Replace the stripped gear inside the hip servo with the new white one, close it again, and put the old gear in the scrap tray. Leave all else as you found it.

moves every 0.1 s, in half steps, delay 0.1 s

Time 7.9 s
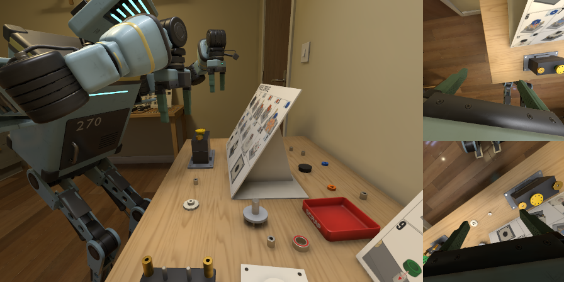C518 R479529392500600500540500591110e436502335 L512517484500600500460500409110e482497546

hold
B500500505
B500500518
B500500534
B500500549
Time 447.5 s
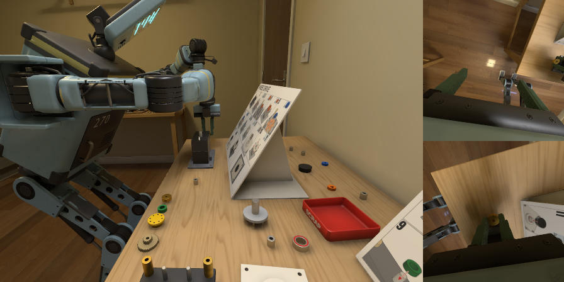C518 R499560460500600500600500494023e473509387 L490517530500600500494500400110e439496579

R498428488
R493432475
R487454454
R484476436
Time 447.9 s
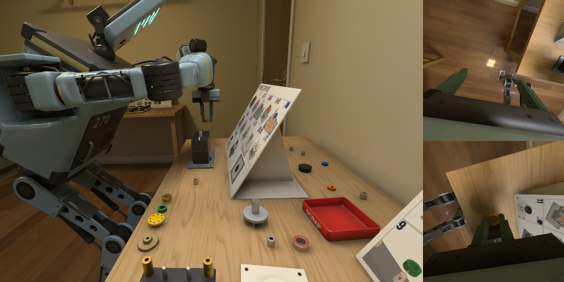C518 R498545457500600500600500494023e473501385 L490517530500600500494500400110e439496579

R483492432
R484498438
R486508448
R488516459
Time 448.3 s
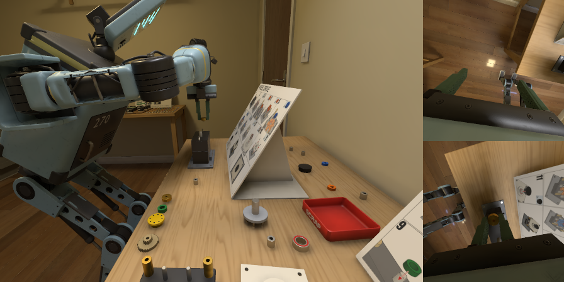C518 R495542443500600501600500494023e472501371 L490517530500600500494500400110e439496579

R494524479
R499524494
R500516502
hold
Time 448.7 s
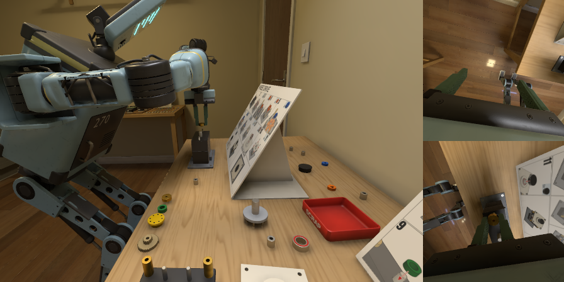C518 R494546438500600500600500494023e471504365 L490517530500600500494500400110e439496579

hold
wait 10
R502502498
R502504498
R502506500
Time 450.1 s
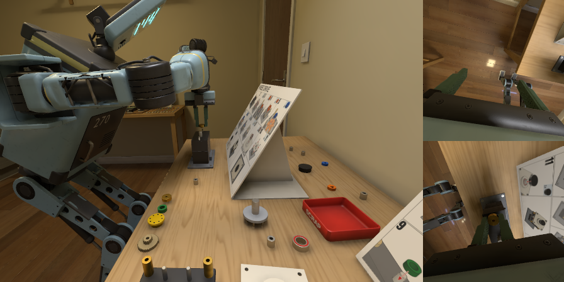C518 R494547438500600500600500494023e471504365 L490517530500600500494500400110e439496579

R500506500
R500506500
R500506500
R500506500
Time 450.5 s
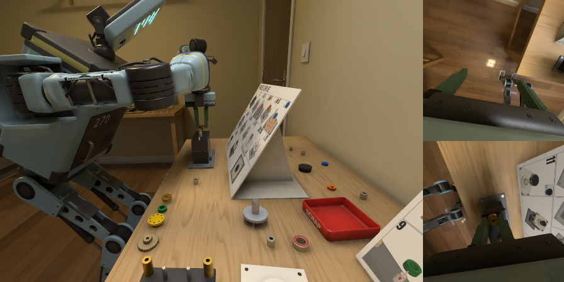C518 R494548438500600500600500494023e471505365 L490517530500600500494500400110e439496579

R500508500
R502508500
R502506500
R500500500
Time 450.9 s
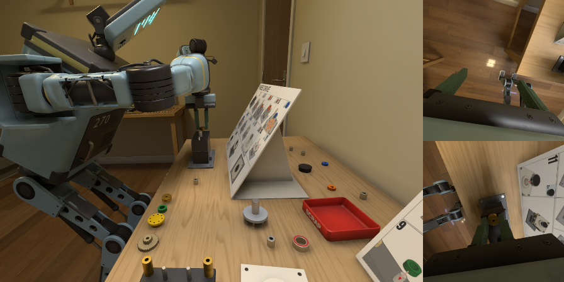C518 R494550438500600500600500494023e471506365 L489517530500600500494500400110e439496579

hold
hold
hold
hold
hold
R500500498500500500505
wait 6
R502500500
hold
hold
hold
hold
hold
R500500500
hold
hold
hold
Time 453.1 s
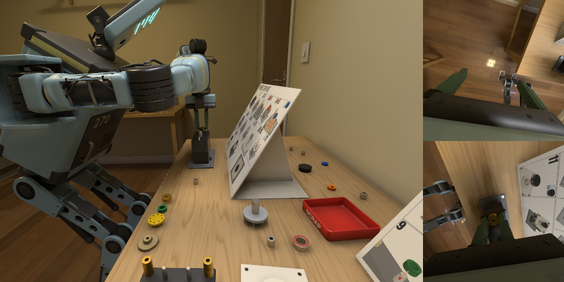C518 R494550438500600500600500494023e471506365 L490517530500600500494500400110e439496579

R500500500500502500500
R500500500500514500500
R500500500500526500500
R500500500500530500500
R500500500500530500500
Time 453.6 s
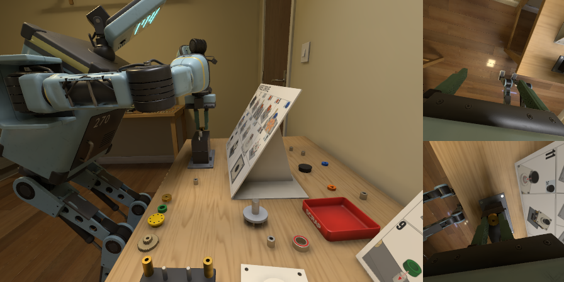C518 R494550438500600500599500484023e471506365 L490517530500600500494500400110e439496579

R500500500500530500500
R500500500500530500500
R500500500500532500500
R502500500500532500500
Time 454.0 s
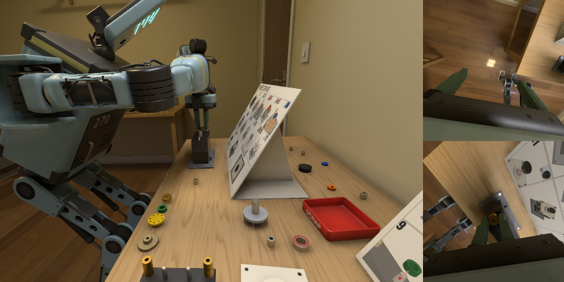C518 R494550438500600500593500462023e471506365 L490517530500600500494500400110e439496579

R502500500500530500500
R502500500500530500500
R500500500500530500500
R500500500500530500500
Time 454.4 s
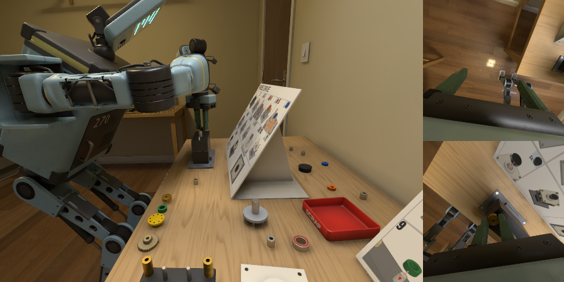C518 R494550438500600500581500442023e471506365 L489517530500600500494500400110e439496579

R500500500500530500500
R500500500500532500500
R502500500500532500500
R502500500500530500500
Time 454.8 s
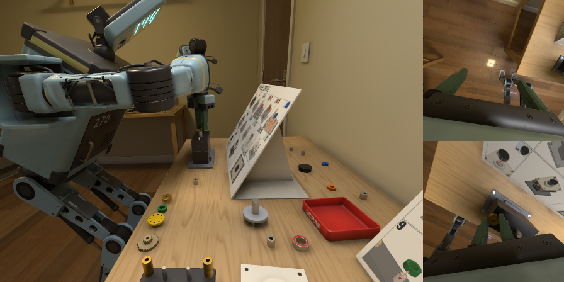C518 R494550438500600500566500424023e471506365 L489517530500600500494500400110e439496579

R500500500500530500500
R500500500500528500500
R500500498500516500500
hold
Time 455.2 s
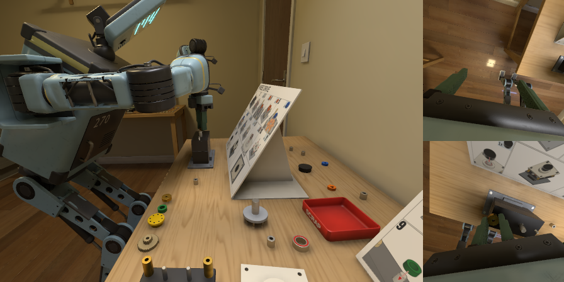C518 R494550438500600500547500412023e471506365 L490517530500600500494500400110e439496579

hold
R500500500500508500500
R500500500500536500500
R500500500500562500500
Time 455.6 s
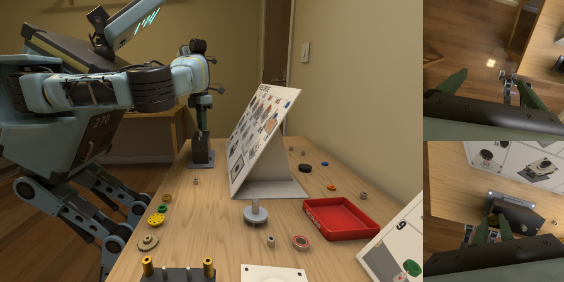C518 R494550438500600500543500410023e471506365 L490517530500600500494500400110e439496579

R500500500500574500500
R500500500500576500500
R500500498500578500500
R500500498500578500500
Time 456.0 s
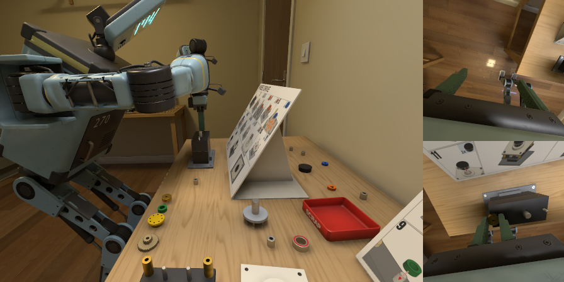C518 R494550438500600500493500400023e471506365 L490517530500600500494500400110e439496579

R500500498500576502500
R500500498500576502500
R500500498500578500500
R500500498500578500500
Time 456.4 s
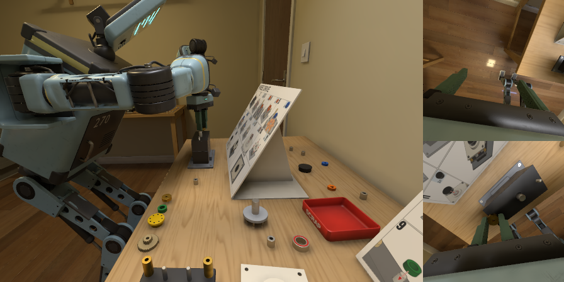C518 R494550438500600501439500420023e471507365 L490517530500600500494500400110e439496579

R502500498500578500500
R502500498500570500500
R500500498500542500500
hold
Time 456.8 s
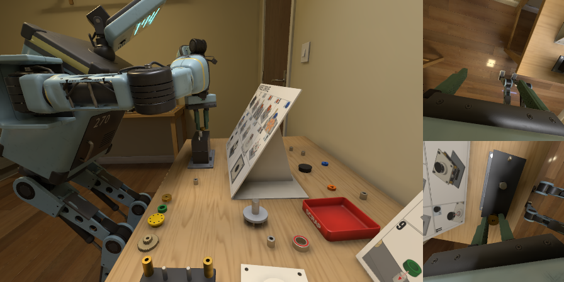C518 R494550438500600501406500465023e471507365 L489517530500600500494500400110e439496579

R500500498
hold
R500500500500500500515
R500500500500500500513
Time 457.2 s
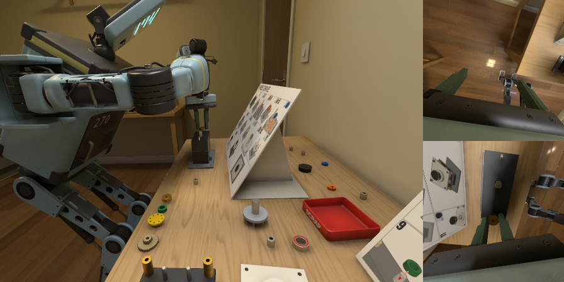C518 R494550438500600501404500471024e471507365 L490517530500600500494500400110e439496579

hold
hold
hold
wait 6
R500500500500494500500
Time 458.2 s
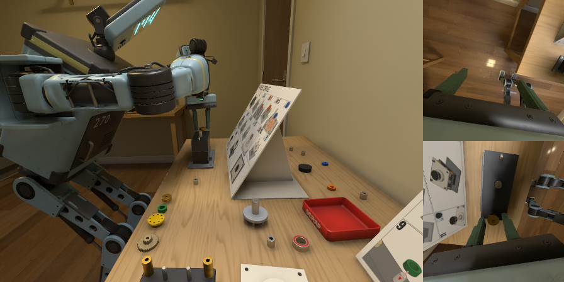C518 R494550438500600501404500471036e471507365 L490517530500600500494500400110e439496579

R500500500500472500500
R500500500500450500500
R500500498500440500500
R500500498500438500500
